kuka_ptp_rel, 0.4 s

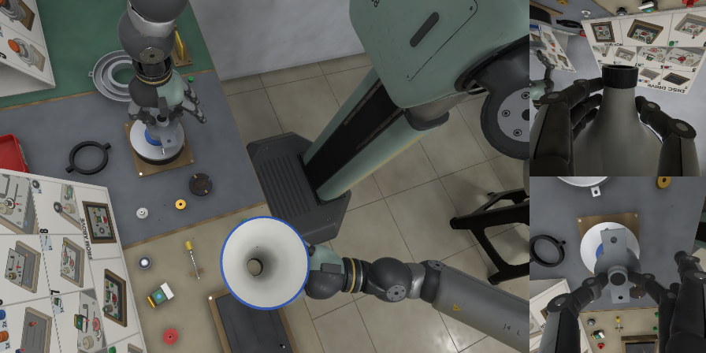R joints 113 13 -126 102 -56 16 -3, 506 -63 132, -1 0 -100, -100 0 1, 22, tips 0 -21 144, 23 78 145, 0 19 146, -23 79 145. L joints 23 89 -96 132 55 4 -44, 428 281 174, 89 -44 -12, 45 89 3, 38, tips 0 29 145, 23 -25 146, 0 -26 146, -23 -33 146. Torso joints 753. Base. Camera 550 296 766, -30 -26 -92, -92 35 20

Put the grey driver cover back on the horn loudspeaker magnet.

R: PTP_REL {A1 -2.16, A2 -0.53, A3 -1.23, A4 -2.60, A5 0.98, A6 -0.84, A7 -1.73}
R: GRIP(7.5)
L: PTP_REL {A1 -0.03, A2 0.02, A3 -0.03, A4 0.03, A5 0.06, A6 0.04, A7 -0.05}
L: GRIP(23.2)
